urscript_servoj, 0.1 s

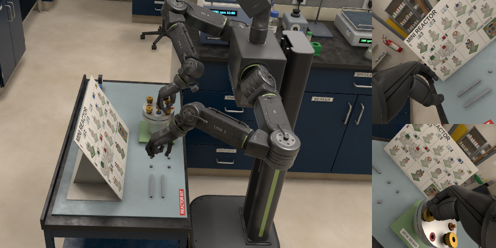R joints 111 9 -116 129 55 -75 120, 384 41 169, 2 0 -100, 98 18 2, 0, tips 29 48 95, 21 46 105, 5 47 105, -8 36 48, -18 35 43. L joints 125 102 -122 133 65 -65 37, 410 372 206, 0 0 -100, -100 0 0, 33, tips 12 -17 104, 20 -62 106, 5 -62 105, -8 -34 55, -18 -33 50. Torso joints 730. Base. Camera 451 1534 1146, -8 -82 -57, -100 4 8
servoj([1.9455, 0.1543, -2.0213, 2.2592, 0.9653, -1.3103, 2.0926]) # right
rq_move(255) # right
set_thumb([0.029, 0.048, 0.095]) # right
set_index([0.021, 0.046, 0.105]) # right
set_middle([0.005, 0.047, 0.105]) # right
set_ring([-0.008, 0.036, 0.048]) # right
set_little([-0.018, 0.035, 0.043]) # right
servoj([2.1743, 1.7721, -2.1274, 2.3201, 1.1381, -1.1379, 0.6401]) # left
rq_move(152) # left
set_thumb([0.012, -0.017, 0.104]) # left
set_index([0.020, -0.062, 0.106]) # left
set_middle([0.005, -0.062, 0.105]) # left
set_ring([-0.008, -0.034, 0.055]) # left
set_little([-0.018, -0.033, 0.050]) # left
set_torso([0.730])
set_base([0.000, 0.000, 0.0000])

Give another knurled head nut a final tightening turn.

servoj([1.9438, 0.1530, -2.0206, 2.2706, 0.9701, -1.3090, 2.0934]) # right
rq_move(154) # right
set_thumb([0.018, 0.014, 0.105]) # right
set_index([0.020, 0.064, 0.105]) # right
set_middle([0.005, 0.062, 0.106]) # right
set_ring([-0.008, 0.034, 0.055]) # right
set_little([-0.017, 0.033, 0.049]) # right
servoj([2.1749, 1.7720, -2.1264, 2.3225, 1.1376, -1.1401, 0.6420]) # left
rq_move(153) # left
set_thumb([0.012, -0.016, 0.104]) # left
set_base([0.000, 0.000, 0.0006])
